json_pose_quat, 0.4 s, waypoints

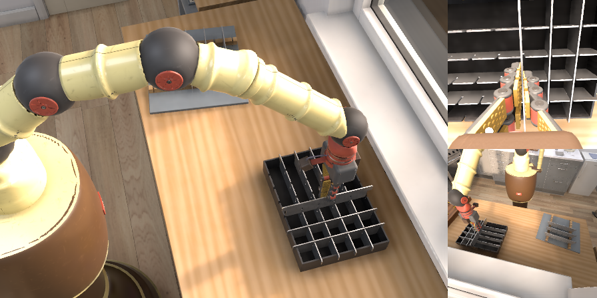R 744 -231 105, -1 1 -100, -12 -99 -1, 1. Base. Camera 274 -799 1284, 19 55 -81, 93 -37 -3
{"arm": {"position": [0.744, -0.231, 0.105], "rotation": [0.005, -0.998, 0.058, 0.003], "gripper": 0.001}, "base": [0.000, 0.000, 0.000]}

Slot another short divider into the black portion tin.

{"arm": {"position": [0.744, -0.231, 0.080], "rotation": [0.006, -0.998, 0.058, -0.001], "gripper": 0.000}}
